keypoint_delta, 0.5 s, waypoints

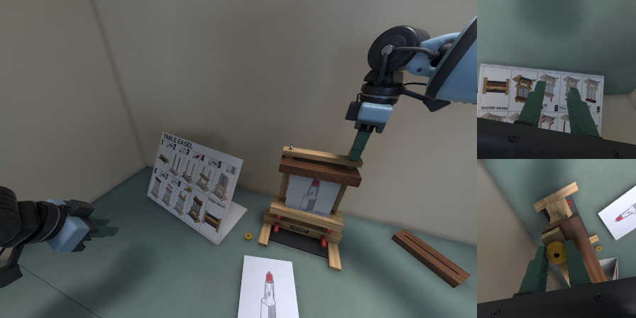R 285 199 361, 0 100 0, -56 0 -83, 23. L -326 361 272, 16 82 55, -84 -18 51, 30. Base. Camera 545, 0 52 86, 100 0 0

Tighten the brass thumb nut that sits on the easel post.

R500500501473501517527500479 L500500500 B500500500
